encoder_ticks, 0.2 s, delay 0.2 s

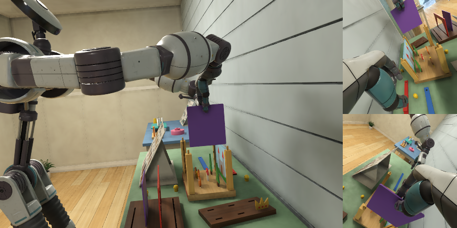R joints 96 42 -75 83 115 -76 -56, 733 -128 1145, -2 4 -100, -8 100 4, 0, tips 21 47 153, 29 67 154, 6 65 154. L joints 113 47 -125 72 -23 47 97, 796 296 1004, 4 -13 -99, -30 94 -14, 44, tips 21 -25 153, 29 -90 154, 6 -90 154. Torso joints 536. Base. Camera 555 -1224 1252, 4 99 -11, 100 -5 -9
3140,2522,1191,2992,3359,1183,1413,0,21,47,153,29,67,154,6,65,154,3339,2582,621,2863,1782,2586,3157,44,21,-25,153,29,-90,154,6,-90,154,536,0,0,2048

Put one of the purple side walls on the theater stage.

3128,2516,1195,2977,3371,1174,1379,0,21,58,150,29,61,152,6,59,151,3339,2583,621,2863,1782,2586,3157,44,21,-25,153,29,-89,154,6,-90,154,535,0,0,2048
